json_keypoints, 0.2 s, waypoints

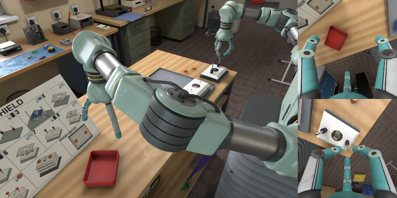R 445 -483 127, 0 0 -100, -13 -99 0, 32, tips 0 -24 146, 20 12 147, -20 12 147. L 579 328 220, 0 0 -100, 0 -100 0, 142, tips 0 82 147, 71 -41 147, -71 -41 147. Base. Camera 207 631 655, 45 -64 -62, -84 -54 -5
{"right": {"points": [445.3, -482.7, 246.5, 448.1, -457.1, 126.5, 441.4, -508.2, 126.5], "thumb": [0.0, -24.2, 146.4], "index": [20.5, 11.6, 146.7], "middle": [-20.5, 11.8, 146.8]}, "left": {"points": [579.1, 327.6, 340.4, 578.9, 246.8, 220.3, 578.9, 408.9, 220.5], "thumb": [0.0, 82.0, 146.6], "index": [71.1, -41.0, 146.5], "middle": [-71.1, -41.0, 146.5]}, "base": [0.0, 0.0, 0.000]}

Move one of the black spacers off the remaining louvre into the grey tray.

{"right": {"points": [444.5, -482.9, 225.0, 447.3, -457.0, 105.0, 440.6, -508.5, 105.0], "thumb": [0.0, -24.8, 146.7], "index": [20.9, 11.7, 146.9], "middle": [-20.8, 11.6, 146.9]}, "left": {"points": [579.0, 327.7, 340.4, 578.8, 246.9, 220.2, 578.8, 409.0, 220.5]}, "base": [0.2, -0.2, 0.000]}
